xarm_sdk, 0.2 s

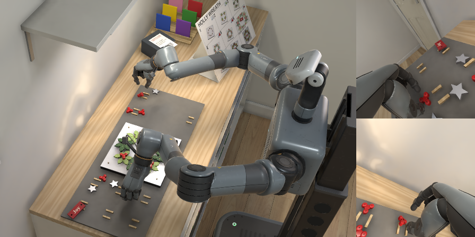R 669 -261 97, -1 0 -100, 92 -38 -1, 12, tips 17 26 123, 25 67 125, 6 44 75, -13 40 67. L 551 242 40, 0 0 -100, -12 -99 0, 12, tips 17 -27 123, 25 -66 125, 6 -44 75, -13 -40 67. Base. Camera 241 1154 1486, 12 -67 -73, -96 -26 7
right.set_servo_cartesian([669.0, -261.0, 96.6, -179.7, 0.1, 67.6])
right.set_gripper_position(109)
right.move_thumb(16.7, 26.3, 123.1)
right.move_index(25.3, 66.6, 124.6)
right.move_middle(5.6, 43.7, 75.1)
right.move_ring(-13.1, 40.2, 66.8)
left.set_servo_cartesian([550.5, 241.7, 40.1, 180.0, 0.2, -7.0])
left.set_gripper_position(107)
left.move_thumb(16.6, -26.6, 123.1)
left.move_index(25.3, -66.3, 124.6)
left.move_middle(5.6, -43.9, 75.0)
left.move_ring(-13.1, -40.2, 66.7)
base.move(0.0, 0.0, 0.0)

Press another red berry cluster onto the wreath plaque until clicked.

right.set_servo_cartesian([668.9, -260.9, 96.7, -179.7, 0.1, 67.6])
right.set_gripper_position(111)
right.move_thumb(16.7, 26.3, 123.2)
right.move_index(25.3, 66.2, 124.4)
right.move_middle(5.6, 43.7, 75.2)
right.move_ring(-13.1, 40.2, 67.2)
left.set_servo_cartesian([550.5, 240.7, 34.9, 179.9, 0.2, -6.9])
left.move_thumb(16.7, -26.3, 123.2)
left.move_index(25.2, -66.5, 124.6)
left.move_middle(5.6, -43.9, 75.5)
left.move_ring(-13.1, -40.2, 66.6)
